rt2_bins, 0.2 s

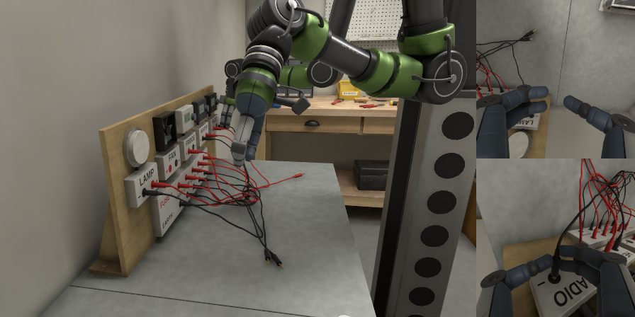R 504 -308 958, 13 52 -84, -18 85 49, 5, tips 0 -11 128, 12 11 131, -12 10 131. L 316 389 1075, 22 0 -97, 0 100 0, 20, tips 0 19 129, 12 -18 130, -12 -18 130. Base. Camera 225 874 1252, 18 -93 -33, -98 -18 -2

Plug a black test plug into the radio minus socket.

0 129 128 128 128 128 128 255 128 133 123 128 124 125 128 124 125 128 128 128 128 128 128 214 128 128 128 128 128 128 128 128 128 128 128 128
